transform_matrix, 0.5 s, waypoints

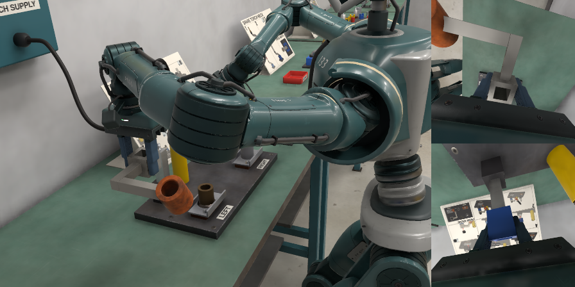R 493 -109 1037, 70 -2 -71, 3 100 0, 42. L 411 329 1082, 0 0 -100, 100 -2 0, 45. Base. Camera -48 914 1460, 41 -81 -42, -91 -42 -7
right matrix: -0.714 0.027 0.700 0.493 0.018 1.000 -0.020 -0.109 -0.700 -0.002 -0.714 1.037; gripper: 0.042
left matrix: 0.025 1.000 0.000 0.411 1.000 -0.025 -0.003 0.329 -0.003 0.000 -1.000 1.082; gripper: 0.045
base: 0.000 0.000 0.000

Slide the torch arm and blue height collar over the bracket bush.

right matrix: -0.712 0.024 0.702 0.493 0.017 1.000 -0.016 -0.109 -0.702 0.001 -0.712 1.015; gripper: 0.032
left matrix: 0.025 1.000 -0.006 0.411 1.000 -0.025 0.002 0.329 0.002 -0.006 -1.000 1.083; gripper: 0.035
